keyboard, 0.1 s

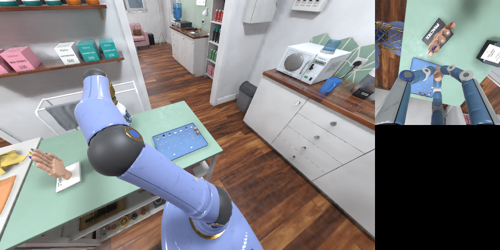R -311 455 413, 0 100 3, -27 -2 96, 13, tips 0 -15 147, 14 7 147, -12 7 147. Base. Camera 731, 0 72 69, 100 0 0

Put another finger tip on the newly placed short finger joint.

> a12 r1 s8 q6 x13
